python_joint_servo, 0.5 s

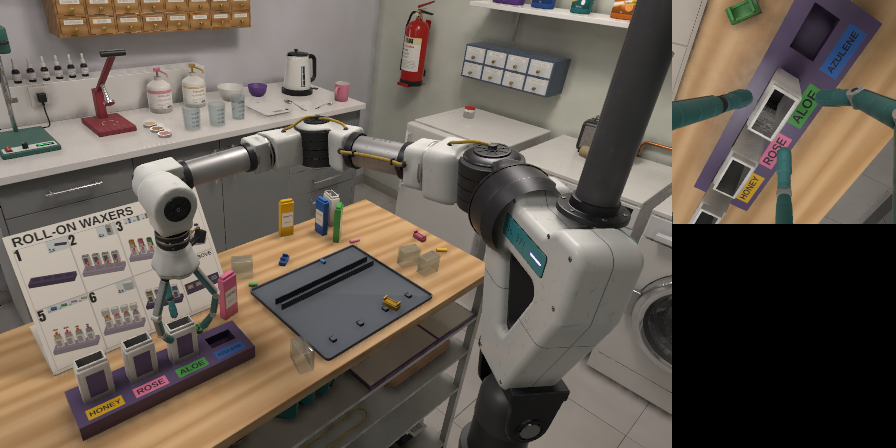R joints 83 50 -86 84 -98 88 91, 577 -267 127, 2 -4 -100, -55 83 -5, 66, tips 0 -39 199, 34 20 199, -34 20 199. Torso joints 439. Base. Camera 395 517 811, -13 -86 -49, -99 11 6
arm.servo_j([1.442, 0.872, -1.508, 1.465, -1.707, 1.529, 1.584])
arm.gripper.move(0.066)
arm.move_thumb(0.000, -0.039, 0.199)
arm.move_index(0.034, 0.020, 0.199)
arm.move_middle(-0.034, 0.020, 0.199)
torso.move(0.439)
base.move(0.000, 0.000, 0.000)

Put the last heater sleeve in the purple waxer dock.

arm.servo_j([1.488, 1.097, -1.449, 1.592, -1.617, 1.607, 1.332])
arm.gripper.move(0.067)
arm.move_thumb(0.000, -0.040, 0.199)
